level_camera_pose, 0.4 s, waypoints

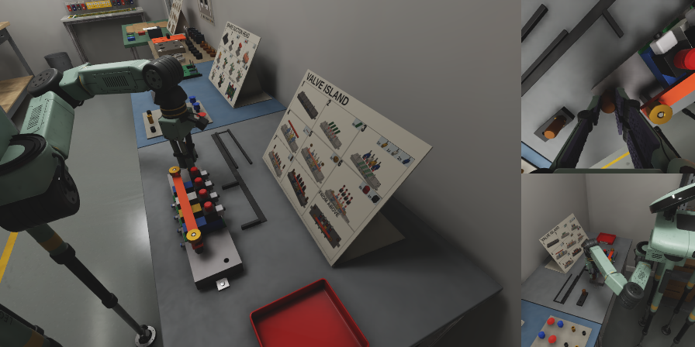R -233 444 608, 1 100 0, -29 0 -96, 22. Base. Camera 517, -4 64 77, 100 6 0
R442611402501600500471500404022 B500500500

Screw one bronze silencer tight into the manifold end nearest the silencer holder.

R442611402500600500404500470021
